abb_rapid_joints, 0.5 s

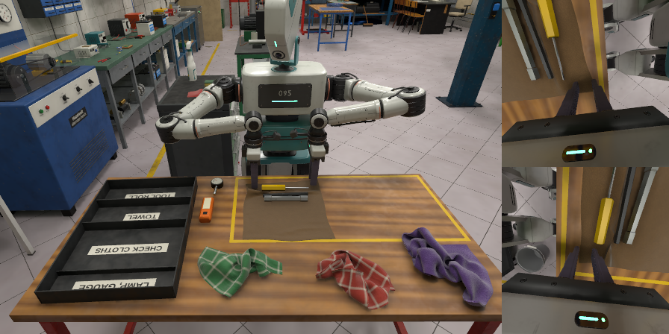R joints 76 39 -83 132 -99 96 4, 304 -120 840, 0 0 -100, 100 -2 0, 31. L joints 98 35 -105 134 -92 78 8, 288 110 840, 0 0 -100, -100 2 0, 32. Torso joints 305. Base. Camera 1299 -106 1535, -85 -2 -53, -1 100 -2
T_ROB_R: MoveAbsJ [76.1,38.8,-82.9,132.3,-99.1,96.0,3.6], vmax, fine, tool0;
T_ROB_R: g_MoveTo 30.8;
T_ROB_L: MoveAbsJ [98.5,34.6,-105.2,134.1,-92.0,77.8,7.6], vmax, fine, tool0;
T_ROB_L: g_MoveTo 32.1;
Set_torso [304.7];
Set_base [0.0,0.0,0.0];

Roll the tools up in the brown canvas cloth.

T_ROB_R: MoveAbsJ [75.3,39.1,-83.7,131.0,-101.0,94.9,1.5], vmax, fine, tool0;
T_ROB_L: MoveAbsJ [97.7,34.3,-105.9,133.5,-93.1,77.4,7.5], vmax, fine, tool0;
